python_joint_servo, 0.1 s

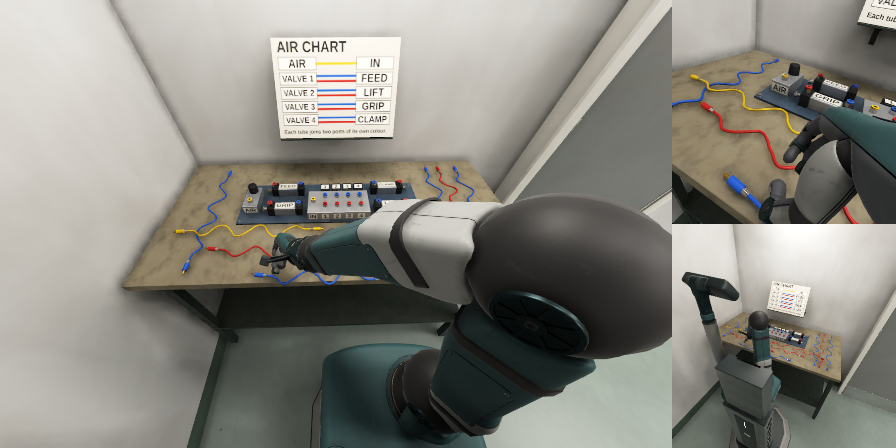R joints -45 1 139 -7 46, 362 348 925, -10 51 -85, 99 17 -1, 13, tips 17 27 106, 17 67 108, 6 44 74. Torso joints 524. Base. Head 0 49. Camera 18 173 1473, 66 0 -75, -1 -100 0
arm.servo_j([-0.781, 0.019, 2.432, -0.119, 0.806])
arm.gripper.move(0.013)
arm.move_thumb(0.017, 0.027, 0.106)
arm.move_index(0.017, 0.067, 0.108)
arm.move_middle(0.006, 0.044, 0.074)
torso.move(0.524)
base.move(0.000, 0.000, 0.000)
head.move(-0.007, 0.849)

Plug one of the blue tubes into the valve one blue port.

arm.servo_j([-0.843, 0.139, 2.425, -0.284, 0.886])
arm.move_middle(0.006, 0.043, 0.074)
head.move(-0.008, 0.849)
